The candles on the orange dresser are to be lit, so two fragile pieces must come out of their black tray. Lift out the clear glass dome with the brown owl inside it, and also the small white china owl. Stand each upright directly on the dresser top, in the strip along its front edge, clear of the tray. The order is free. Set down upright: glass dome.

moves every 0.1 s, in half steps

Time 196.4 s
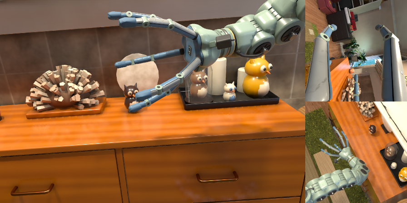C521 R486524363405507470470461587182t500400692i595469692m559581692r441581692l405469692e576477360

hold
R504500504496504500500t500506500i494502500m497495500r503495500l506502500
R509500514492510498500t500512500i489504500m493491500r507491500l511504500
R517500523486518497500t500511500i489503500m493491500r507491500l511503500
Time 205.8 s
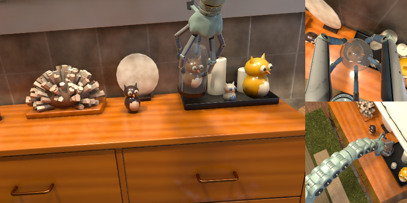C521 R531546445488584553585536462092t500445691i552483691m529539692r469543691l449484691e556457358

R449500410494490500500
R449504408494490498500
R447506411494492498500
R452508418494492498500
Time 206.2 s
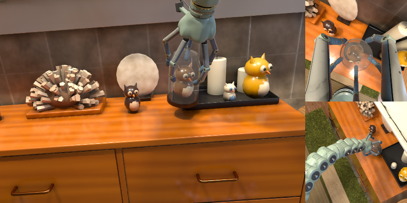C521 R522546428486585551587535466092t500445691i552483691m528539692r469543691l449484691e545447346

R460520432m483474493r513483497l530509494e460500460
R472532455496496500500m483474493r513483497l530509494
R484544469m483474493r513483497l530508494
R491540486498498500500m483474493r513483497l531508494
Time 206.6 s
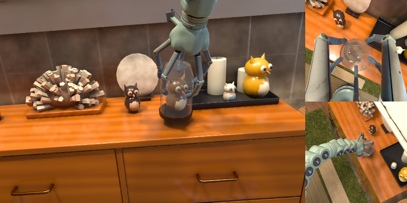C521 R515552416484586549588534468092t500445691i552483691m528539692r469543691l449484691e539450340

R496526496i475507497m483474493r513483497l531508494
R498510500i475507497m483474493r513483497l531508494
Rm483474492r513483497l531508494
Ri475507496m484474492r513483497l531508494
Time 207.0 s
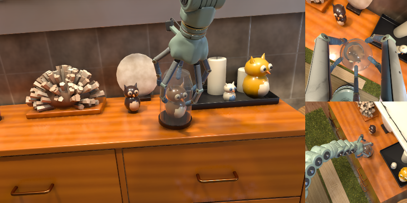C521 R515557415484586548589534469092t500445691i552483691m528539691r469542691l449484691e539452341

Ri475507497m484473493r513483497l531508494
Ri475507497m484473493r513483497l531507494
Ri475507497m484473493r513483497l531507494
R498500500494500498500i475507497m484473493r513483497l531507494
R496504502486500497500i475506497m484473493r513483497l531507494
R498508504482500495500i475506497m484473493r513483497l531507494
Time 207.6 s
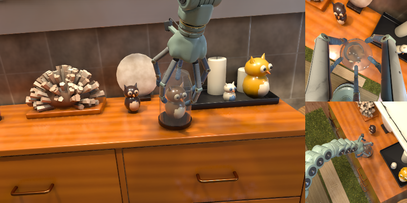C521 R514558415486589544589531467091t500445691i552483691m528539691r469542691l449484691e539452344

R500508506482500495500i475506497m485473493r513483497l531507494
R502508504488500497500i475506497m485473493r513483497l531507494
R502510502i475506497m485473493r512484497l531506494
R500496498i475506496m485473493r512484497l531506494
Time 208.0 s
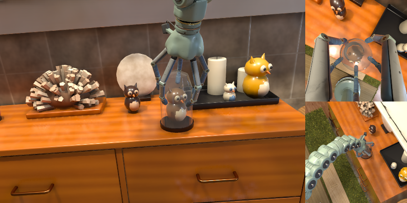C521 R514559415488593536590525464091t500444691i552483691m528539691r469542691l449484691e541455349

Ri475506496m485473493l531506494
R500498500i475506497m485473493l531506494
Ri475506497m485473493l531506494
Ri474506497m485473493l531506494
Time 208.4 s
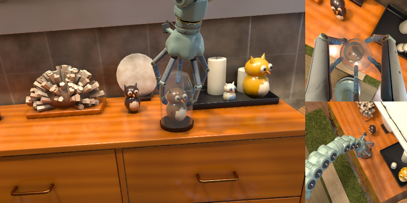C521 R515559415488593536590525464091t500444691i552483691m528539691r469542691l449483691e541454349

Ri474505497m485473493l531506494
R502500500t500514498i481504498m489479495r509488498l524504496
Rt500505500i493501500m496493499r503496500l508501500
Rt500499500i501500500m500501500r500501500l499500500
Rt500499500i501500500m501501500r499501500l499500500
Rt500499500i501500500m501501500r499501500l499500500
R500500500t500498500i502499500m501502500r499502500l499500500
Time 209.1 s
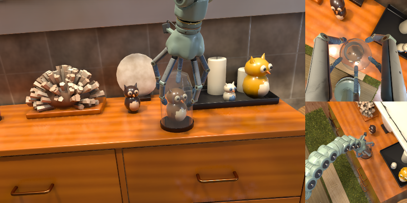C521 R515559415488593536590525464096t500441691i554482691m529541691r468544691l446483692e541454349

Rt500495500i505498500m504506500r496505500l495498500
Rt500490500i510497500m509513500r493509500l489496500
Rt500486500i513496500m511516500r491512500l486495500
Rt500485500i515495500m511515500r490513500l485495500
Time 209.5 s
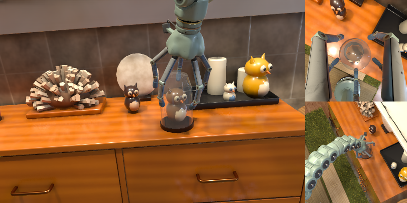C521 R515559415488593536590525464128t500427692i566478691m540556692r459556691l433478692e542454349

Rt500493500i509497500l491497500
Rt500498500
hold
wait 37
R500498500
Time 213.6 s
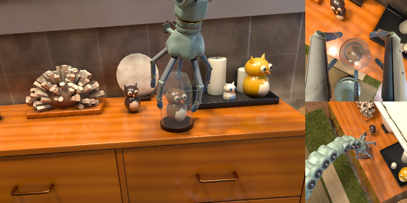C521 R515559415488593536590525464141t500423692i573476691m545562692r455562691l427476692e542454349

R500482498
R502462494
R503440490
R505426488
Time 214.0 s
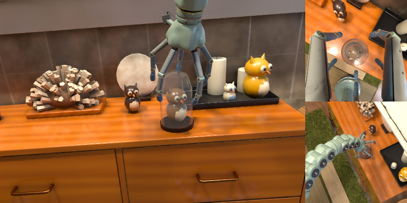C521 R515552414488593536590526464141t500423692i573476691m545562692r455562691l427476692e541448346

R505412488
R507406488
R512408491
R518418493
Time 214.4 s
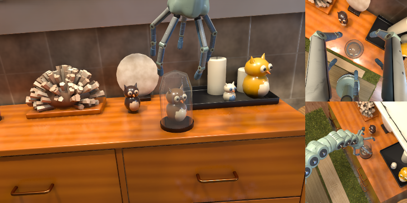C521 R516535412487592536590526465141t500423692i573476691m545562692r455562691l427476692e541433340

R522434497
R522448503
R516470503
hold
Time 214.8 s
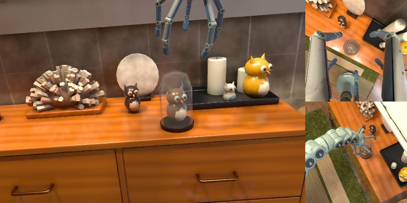C521 R521522411488592536590526464141t500423692i573476691m545562692r455562691l427476692e544425338

hold
hold
R517500515500506502500t500506500i497501500m499498500r502497500l501500500
R538502532502514502500t500512500i492503500m495494500r505493500l507502500
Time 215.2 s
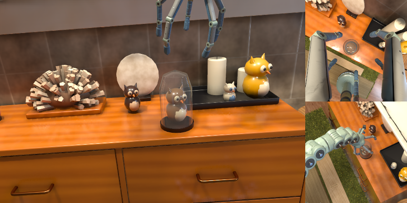C521 R522522412488593536589526463139t500425692i572477691m545562692r455562691l427476692e545426339

R557506549504524504500t500513500i488504500m493491500r507490500l510503500
R567510559506530506500t500507500i488504500m493491500r507490500l510503500
R575522560506534508500t500503500i488504500m493491500r507490500l510503500
R579538558506534506500t500502500i488504500m493490500r507490500l511503500
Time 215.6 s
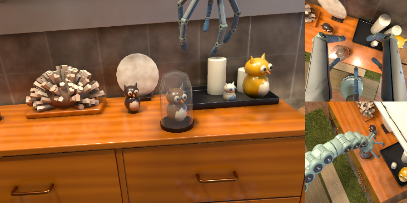C521 R536524424493591540579530446111t500437692i557481691m536550692r464549691l439480692e553431346

R573548554508534506500t500505500i488504500m493490500r507490500l511503500
R567560551508532506500t500507500i490503500m493490500r507491500l511504500
R560568547508532506500t500509500i495502500m497496500r503496500l510503500
R554572543508530506500t500510500i497501500m497496500r502497500l505502500e530572533
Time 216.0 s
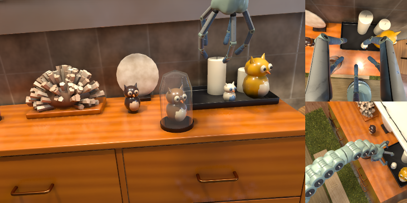C521 R551536436499589545562535430087t500445692i544486691m528539692r472538691l453485692e561442354

R544574540506518504500t500501500i498501500r501498500
R538572538t500505499i489503498m493490498r507490498l510503498
R528570533t500503500i499500500m500499500r501499500l502501500
R521564529t500505500
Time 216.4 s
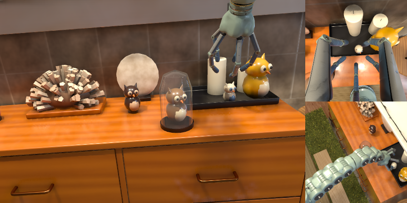C521 R560550443502589546556537426074t500451691i538488690m524532691r477532690l460487691e568459361

R515550521t500503500
R509534514t500502500i502499500
R504520504
hold
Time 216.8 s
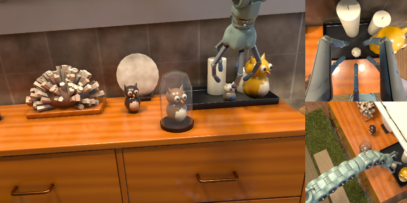C521 R563559447502589546556538426077t500455691i543486691m526536692r474536691l457486692e570468364

hold
hold
hold
R500506500
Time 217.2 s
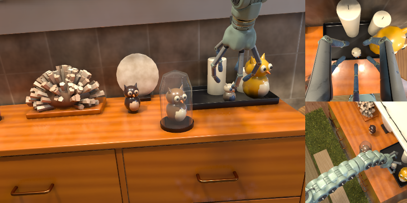C521 R563559447502588547556538426077t500455691i543486691m526536692r474536691l457486692e570467364

R502510502
R502512504
R500512504
R498512502500500498500
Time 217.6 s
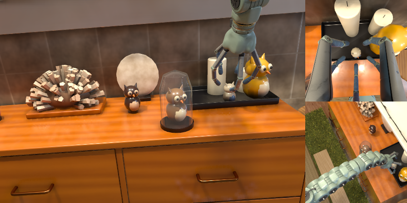C521 R563562448502588547556538426077t500455691i543486691m526536692r474536691l457486692e570470364

R498510502
R500508502
R500510502e508514502
R500510502
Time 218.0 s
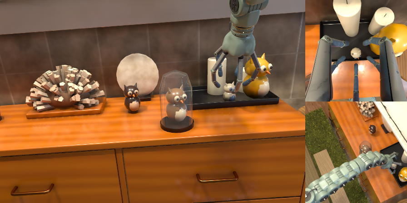C521 R563564448502588547556537426077t500455691i543486691m526536692r474536691l457486692e570473364

R500512502
R502514500
R502514500
R502512502
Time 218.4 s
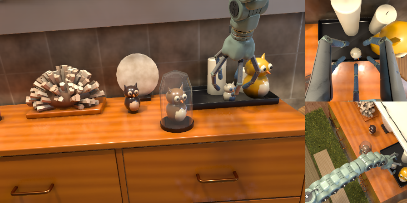C521 R563567449502588547556537426077t500455691i543486691m526536692r474536691l457486692e570476365

R500510502
R500510502
R500510500
R500512500
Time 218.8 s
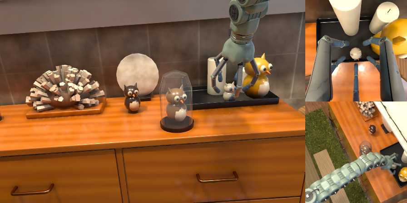C521 R563569449502588547556537426077t500455691i543486691m526536692r474536691l457486692e570478365

R500512500
R500510500
hold
hold
Rm500499500l501500500
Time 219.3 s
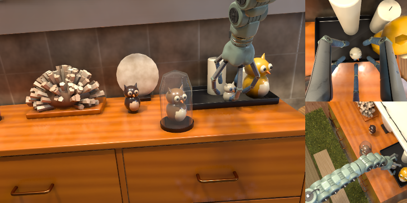C521 R563571449502588547556537426077t500455691i543486691m526536692r474536691l457486692e570479365

Rt500506500i494502500m496495500r503495500l506502500
Rt500512500i489504500m493490500r507491500l512504500
Rt500512500i489504500m493490500r507491500l512504500
Rt500512500i489504500m493490500r507491500l512504500
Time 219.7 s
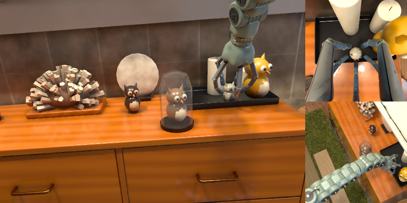C521 R563571449502588547556537426053t500468691i532490691m519526692r481527691l470490692e570479365

Rt500512500i489504500m493490500r507491500l512504500
Rt500512500i489504500m493490500r507491500l512504500
Rt500505500i490503500m497495500r506491500l506502500
Rt500503499i497501499m498497499r502497499l504501498
Rt500507497i491503496m494492496r506492496l510503496
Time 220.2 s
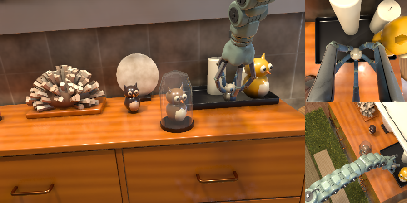C521 R563570449502588547556537426037t500475692i524492693m514519692r485521693l478493693e570479365

R500502502t500512495i485505493m491487493r509487493l516505493
Rt500513495i483505494m490486494r510486494l517506493
hold
hold
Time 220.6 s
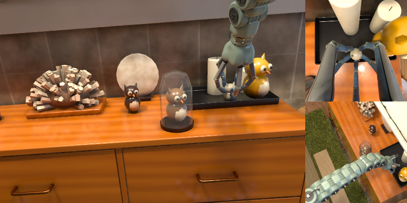C521 R563571449502588547556537426035t500476691i523492691m513518691r485520691l479493691e570480365

R500480500
R500458498
R497438488
R497434472498500500500e499422480
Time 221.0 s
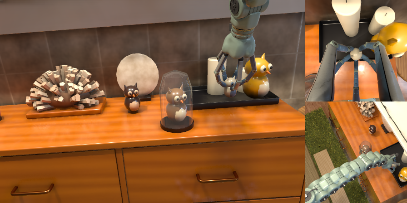C521 R563563448502588547556538426035t500477691i523492691m513518691r486520691l479493691e570471364

R495454446496500500500e498424470
R500482420494502500500
R501500406492502500500
R501504404490500501500
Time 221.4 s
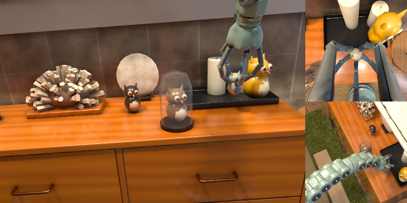C521 R563558433502589546556537425034t500477691i523492691m513518691r486520691l479493691e567455356

R502514416490500501500
R500524430492502500500
R499538450
R498546468
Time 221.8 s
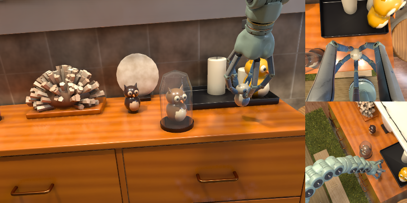C521 R563561419502591542555534424034t500477691i523493691m513518691r486520691l479493691e563451351

R499546484
R498536496
R500520500498500500500
R500506500
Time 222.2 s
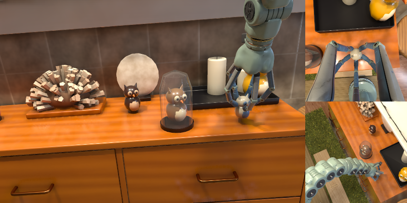C521 R563570416502591541555533423034t500477691i523493691m513518691r486520691l479493691e562457351

hold
hold
R500500500
R500504500
R500508500
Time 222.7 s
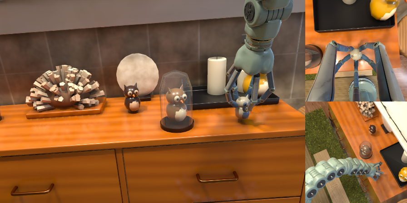C521 R563571416502591541555533423034t500477691i523493691m513518691r486520691l479493691e563457352

R502512500
R502512500
R500500500i485504494r508487495l517505494
Ri485504494r508487495l517505494
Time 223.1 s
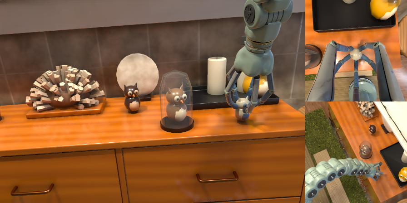C521 R563572416502591541555533423034t500476691i523493691m513518691r486519691l479493691e563458352

Ri485504495r508487495l517504494
Ri485503495r508487495l517504494
Ri485503495r508487495l517504494
Ri485503495r507487495l517504494
Ri486503496m491488495r507488496l516504495
Rt500505498i493501498m496494498r503494498l508502498
R502500500t500499500i501500500m500500501r500500501l499500500
Rm501501500r499501500
